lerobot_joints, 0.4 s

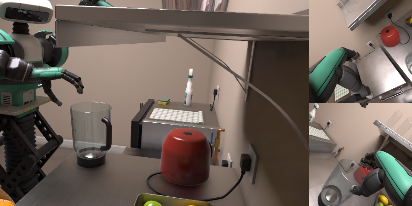R joints 89 120 -88 142 124 -23 -37, 362 -268 246, 44 31 -84, 69 49 54, 60, tips 15 9 124, 21 84 125, 4 84 125, -12 85 122, -28 87 109. L joints 142 18 -98 90 -77 86 -109, 430 -35 448, 0 0 -100, -100 0 0, 96, tips 15 12 123, 21 -106 124, 4 -106 125, -13 -107 122, -28 -104 102. Torso joints 345. Camera 762 -1054 448, -14 96 -24, 99 15 6
{"right_j1.pos": 88.6, "right_j2.pos": 120.2, "right_j3.pos": -87.9, "right_j4.pos": 142.4, "right_j5.pos": 124.4, "right_j6.pos": -22.7, "right_j7.pos": -36.6, "right_grip.pos": 62, "right_thumb_x.pos": 15.1, "right_thumb_y.pos": 9.4, "right_thumb_z.pos": 124.3, "right_index_x.pos": 21.0, "right_index_y.pos": 84.0, "right_index_z.pos": 125.5, "right_middle_x.pos": 4.0, "right_middle_y.pos": 84.4, "right_middle_z.pos": 125.3, "right_ring_x.pos": -12.4, "right_ring_y.pos": 85.2, "right_ring_z.pos": 121.7, "right_little_x.pos": -27.5, "right_little_y.pos": 86.5, "right_little_z.pos": 109.0, "left_j1.pos": 142.3, "left_j2.pos": 17.6, "left_j3.pos": -98.1, "left_j4.pos": 89.9, "left_j5.pos": -77.5, "left_j6.pos": 85.9, "left_j7.pos": -108.9, "left_grip.pos": 100, "left_thumb_x.pos": 15.0, "left_thumb_y.pos": 12.0, "left_thumb_z.pos": 123.1, "left_index_x.pos": 21.1, "left_index_y.pos": -105.6, "left_index_z.pos": 124.2, "left_middle_x.pos": 4.0, "left_middle_y.pos": -106.2, "left_middle_z.pos": 125.3, "left_ring_x.pos": -12.6, "left_ring_y.pos": -106.9, "left_ring_z.pos": 121.5, "left_little_x.pos": -28.2, "left_little_y.pos": -104.3, "left_little_z.pos": 102.2, "t1.pos": 344.7}

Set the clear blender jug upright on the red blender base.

{"right_j1.pos": 89.7, "right_j2.pos": 119.9, "right_j3.pos": -90.1, "right_j4.pos": 142.2, "right_j5.pos": 125.6, "right_j6.pos": -22.6, "right_j7.pos": -39.4, "right_grip.pos": 58, "right_thumb_x.pos": 15.1, "right_thumb_y.pos": 13.3, "right_thumb_z.pos": 124.3, "right_index_x.pos": 21.0, "right_index_y.pos": 81.0, "right_index_z.pos": 125.5, "right_middle_x.pos": 4.0, "right_middle_y.pos": 81.5, "right_middle_z.pos": 125.3, "right_ring_x.pos": -12.4, "right_ring_y.pos": 82.2, "right_ring_z.pos": 121.7, "right_little_x.pos": -27.5, "right_little_y.pos": 82.5, "right_little_z.pos": 109.0, "left_j1.pos": 142.2, "left_j2.pos": 17.6, "left_j3.pos": -98.2, "left_j4.pos": 89.9, "left_j5.pos": -77.5, "left_j6.pos": 85.9, "left_j7.pos": -108.9, "left_grip.pos": 100, "left_thumb_x.pos": 15.0, "left_thumb_y.pos": 11.9, "left_thumb_z.pos": 123.1, "left_index_x.pos": 21.1, "left_index_y.pos": -105.6, "left_index_z.pos": 124.2, "left_middle_x.pos": 4.0, "left_middle_y.pos": -106.2, "left_middle_z.pos": 125.3, "left_ring_x.pos": -12.6, "left_ring_y.pos": -106.9, "left_ring_z.pos": 121.5, "left_little_x.pos": -28.2, "left_little_y.pos": -104.3, "left_little_z.pos": 102.2, "t1.pos": 344.7}
